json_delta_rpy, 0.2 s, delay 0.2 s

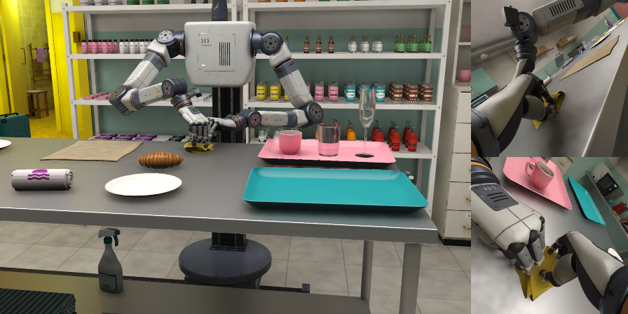R 512 14 927, 0 0 -100, 50 86 0, 24, tips 15 19 124, 16 74 125, 7 43 74, -10 40 66, -21 39 59. L 455 6 923, 51 -48 -72, -48 53 -69, 0, tips 15 -37 125, 16 -56 125, 6 -44 74, -10 -40 66, -21 -39 60. Base. Camera 2134 417 1288, -96 -16 -24, -17 99 -1

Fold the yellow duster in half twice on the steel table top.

{"left": {"position": {"x": -0.1, "y": -0.1, "z": -1.3}}}
